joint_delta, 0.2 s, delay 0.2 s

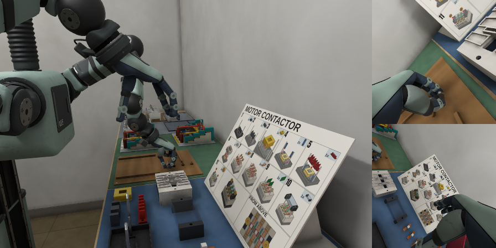R joints 170 74 59 130 84 -23 -49, 369 -296 303, -1 0 -100, 95 30 -1, 81, tips 13 -10 103, 18 89 104, 3 90 105, -11 90 102. L joints 123 1 37 127 51 30 35, 436 104 27, 0 0 -100, -99 -16 0, 7, tips 12 -29 104, 20 -47 106, 5 -50 105, -8 -34 52. Torso joints 744. Base. Camera 367 -780 394, 16 96 -23, 98 -17 -4

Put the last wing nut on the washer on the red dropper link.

R500499500500499500502500 L621672468598463485356493t501490497i498506498m500505498r500500497 B500500500
